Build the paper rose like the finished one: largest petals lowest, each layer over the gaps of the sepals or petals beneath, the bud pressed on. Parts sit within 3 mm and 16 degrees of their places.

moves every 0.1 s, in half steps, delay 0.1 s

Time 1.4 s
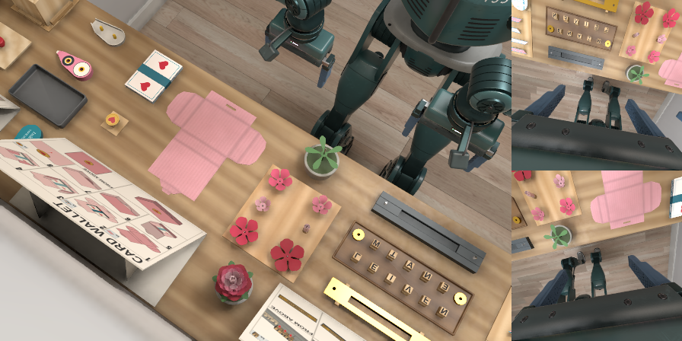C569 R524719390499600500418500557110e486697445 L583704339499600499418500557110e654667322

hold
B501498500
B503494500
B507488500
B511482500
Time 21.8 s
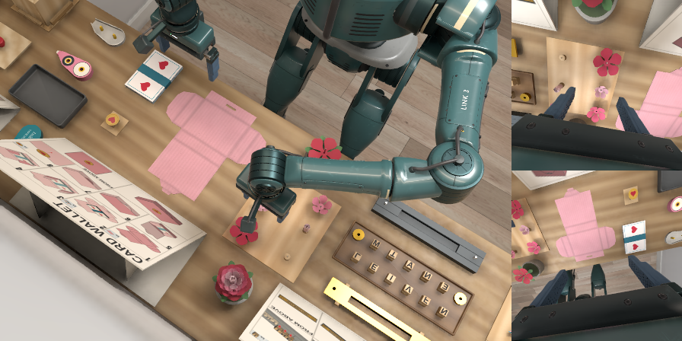C569 R470719393499600500418500557110e432697449 L508756327500600500421500561076e583693323

L466536470
L472534476498496499500
L479532482
L485530487
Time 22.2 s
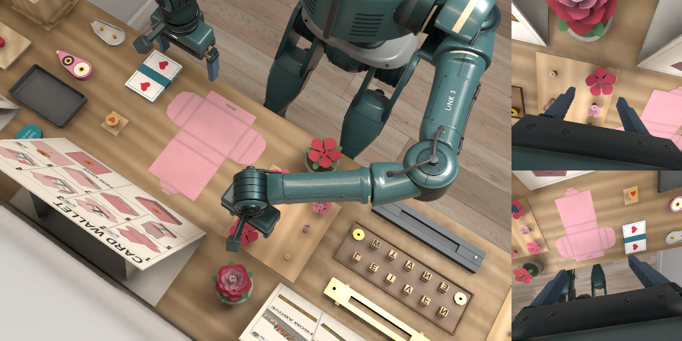C569 R470719393499600500418500557110e432697449 L501764321500600499419500558076e575697326

L491528491
L494520494
L495510496
L498504499
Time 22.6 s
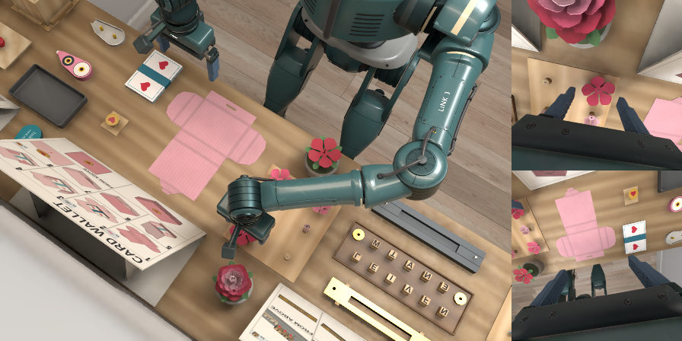C569 R470719393499600500418500557110e432697449 L499768319500600499419500558076e572700327

L500502500
hold
hold
L500502500500500500503
L500506500500500500497
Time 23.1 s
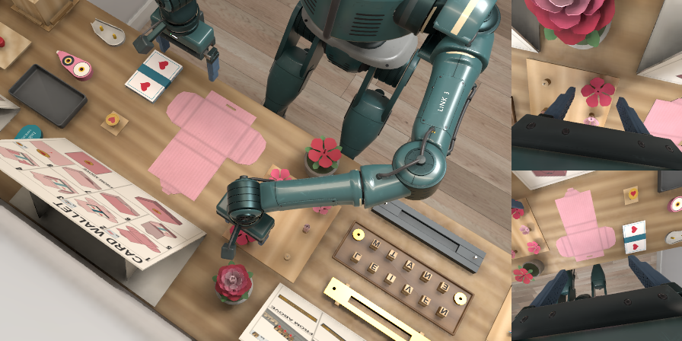C569 R470719393499600500418500557110e432697449 L499769319500600499419500558076e572701327

L499510502500500500497
L499514502500500500497
L499514502
L500514500
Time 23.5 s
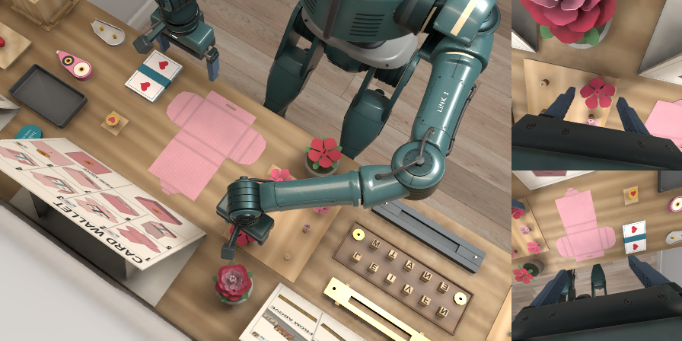C569 R470719393499600500418500557110e432697449 L499771319500600499419500558076e572701327

L500512500
L500510500
hold
hold
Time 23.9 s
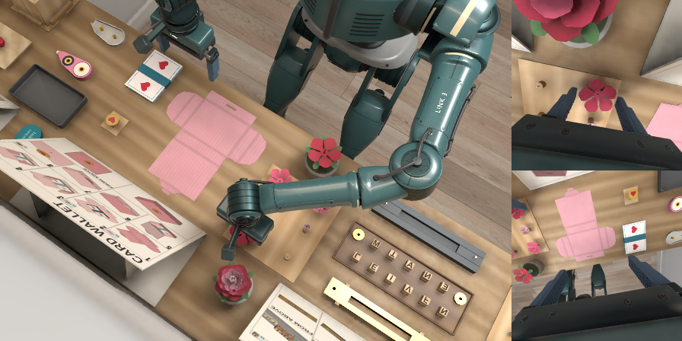C569 R470719393499600500418500557110e432697449 L499773319500600499419500558070e571703328

hold
L500500500500500500497
L500500500500500500509
L500500500500500500497
hold
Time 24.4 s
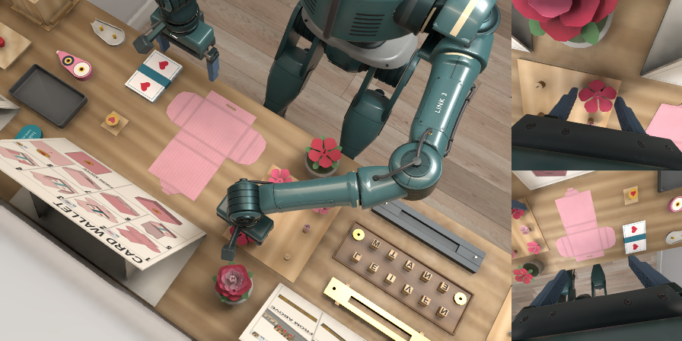C569 R470719393499600500418500557110e432697449 L499773319500600499419500558067e571703328

hold
L500500500500500500509
L500500500500500500497
hold
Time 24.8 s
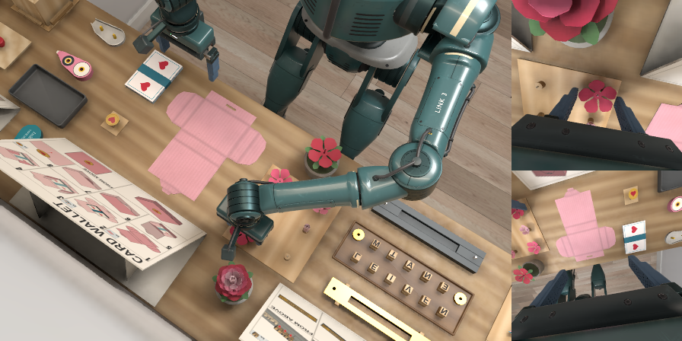C569 R470719393499600500418500557110e432697449 L499773319500600499419500558066e571703328

hold
L500500500502500501497
hold
hold
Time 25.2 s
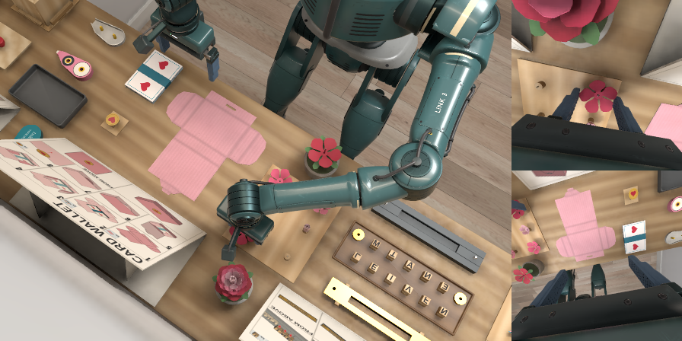C569 R470719393499600500418500557110e432697449 L499773319500600500419500558060e571703328

L500500500500500500496
L500500500500500500509
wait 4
L500498500
L500494500
L500490500
L500488500
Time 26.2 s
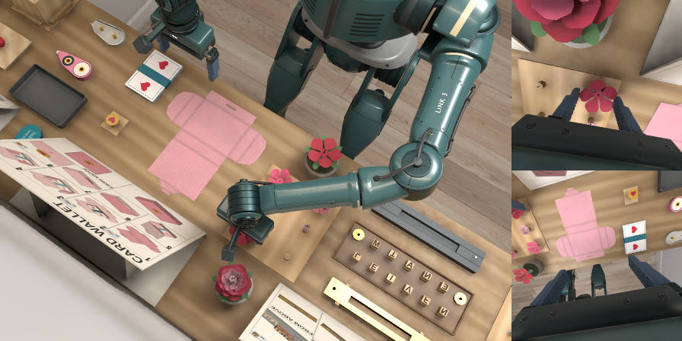C569 R470719393499600500418500557110e432697449 L499773319499600500419500558060e572703328

L501486498
L501484498
L500484500
L501486503
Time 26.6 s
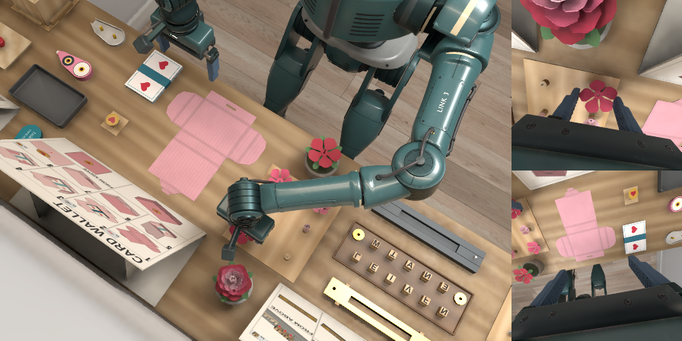C569 R470719393499600500418500557110e432697449 L499770319499600500419500558060e572701327

L503484505500502500500
L504478506500504500500
L506470506500504500500
L508466507500504500500
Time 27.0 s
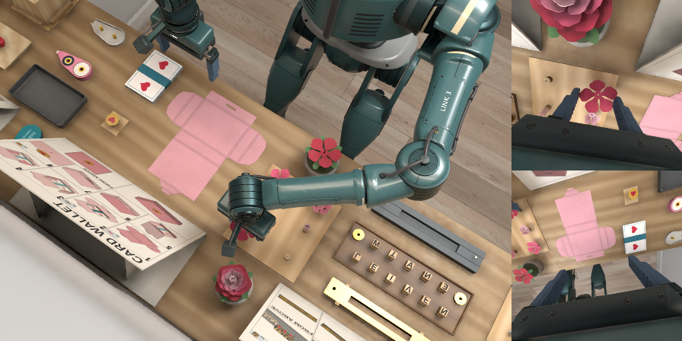C569 R470719393499600500418500557110e432697449 L500766320499600500420500560060e573699327

L511464510500504500500
L514464515500506500500
L521462520500508500500
L528462524500508500500
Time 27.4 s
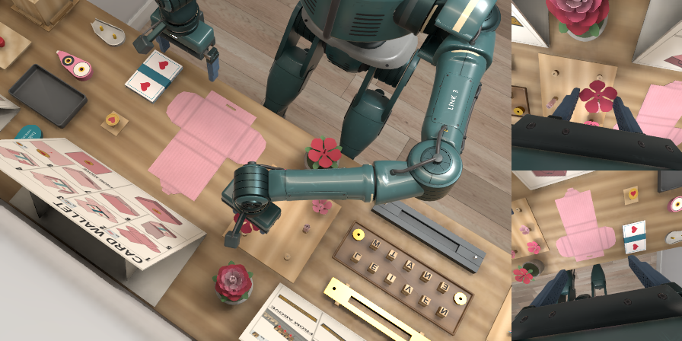C569 R470719393499600500418500557110e432697449 L502758323499600499422500562060e576696325

L536460531500508500500e535470491
L543460535501510498500
L547462541501510498500
L550468546501510498500
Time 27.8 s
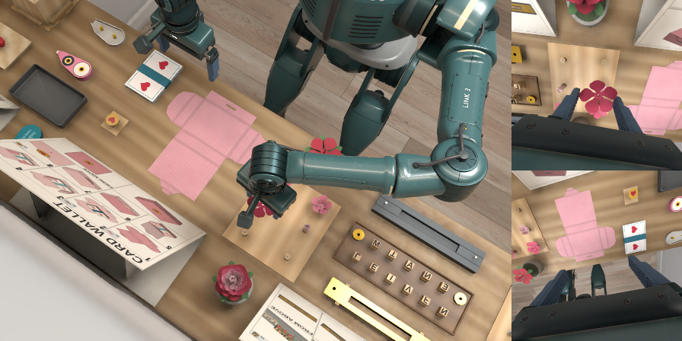C569 R470719393499600500418500557110e432698448 L510750329499600499426500568060e583690323

L552482547500510500500
L551492544502510501500
L551496544503510499500
L552498545501510498500
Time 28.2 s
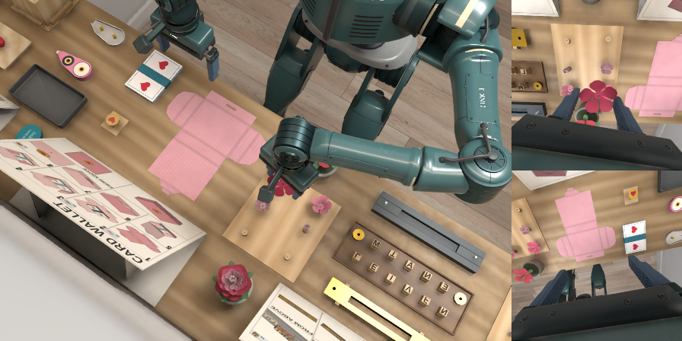C569 R470719393499600500418500557110e432698448 L520746339498600499431499573060e592687322

L552498545501510498500
L552498545500510500500
L549498544500508500500
L545498542500506500500
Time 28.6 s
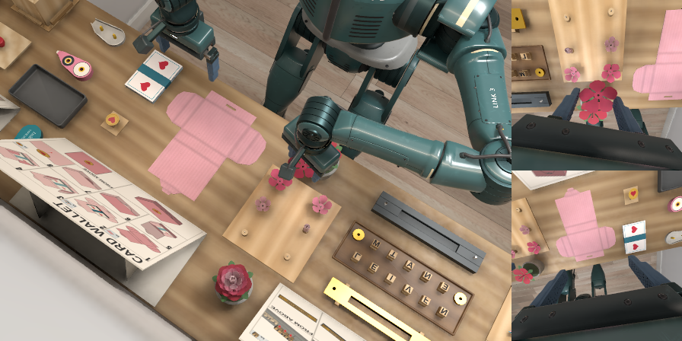C569 R470719393499600500418500557110e432698448 L531746348499600499437500577060e600687321

L540498537503506499500e522492499
L535500533
L532506530
L531512527
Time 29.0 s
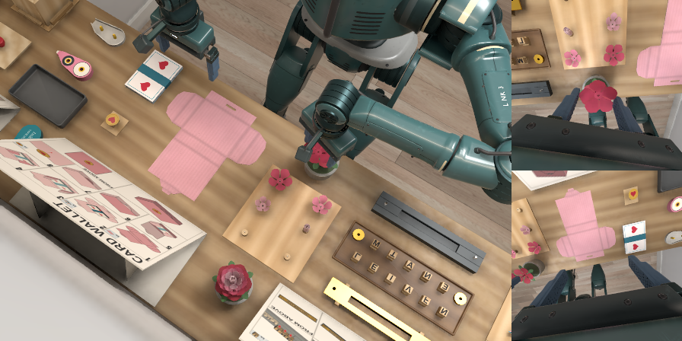C569 R470719393499600499418500557110e432697449 L539746356499600500439500579060e605686321

L523512518
L513514511
L506514506
L501510503
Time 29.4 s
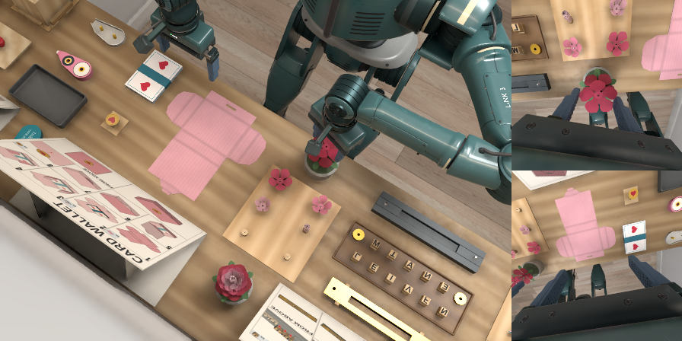C569 R470719393499600500418500557110e432697449 L543748359499600500439500579060e608687321

L500506500
hold
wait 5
L497500501
hold
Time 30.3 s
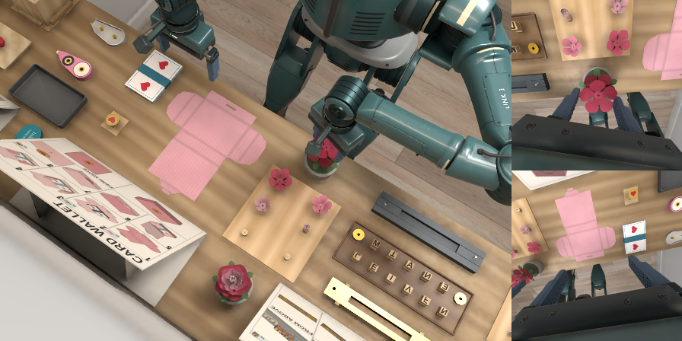C569 R470719393499600500418500557110e432697449 L543750360499600500439499579060e608688321

hold
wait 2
L500502500
L500504500
L500506500
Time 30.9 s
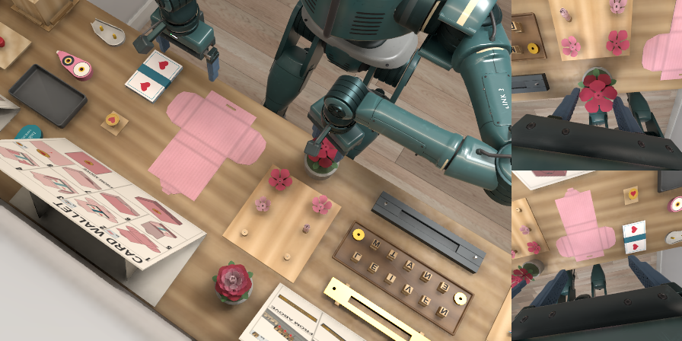C569 R470719393499600500418500557110e432697449 L543750360499600500439500579060e607688321

L500506500
L500506500
L500508500
L500508500
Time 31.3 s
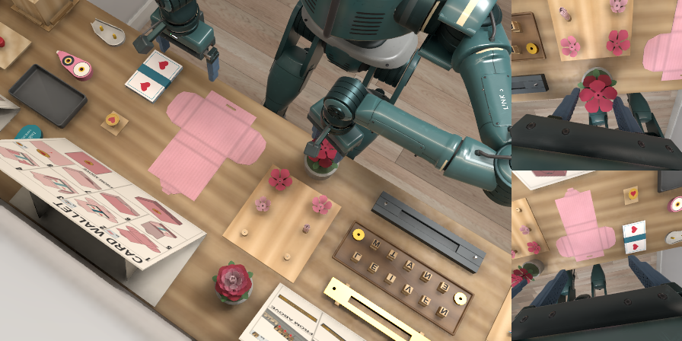C569 R470719393499600500418500557110e432697449 L543751360499600500439500579060e607689321

L498508499
L498508499
hold
hold
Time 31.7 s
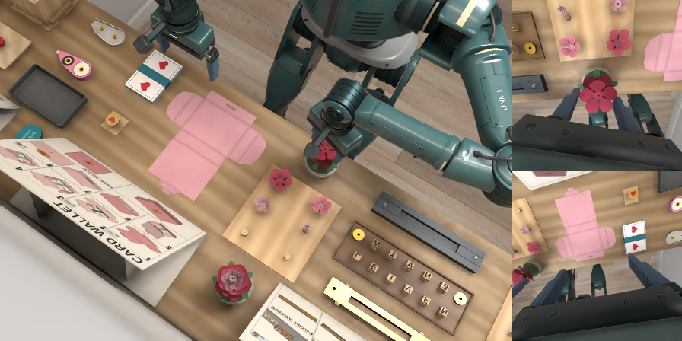C569 R470719393499600500418500557110e432697449 L543752360499600500439500579061e607690321

hold
L499502502
L499506502
L499510502
L500512500
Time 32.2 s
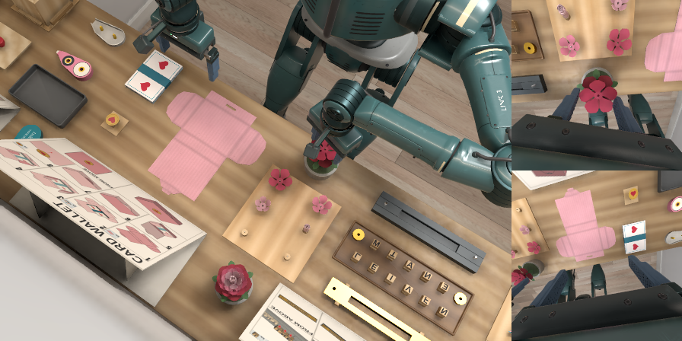C569 R470719393499600500418500557110e432697449 L543753360499600500439500579060e607690321

L500514500
L499514502
L499512502
L499510502
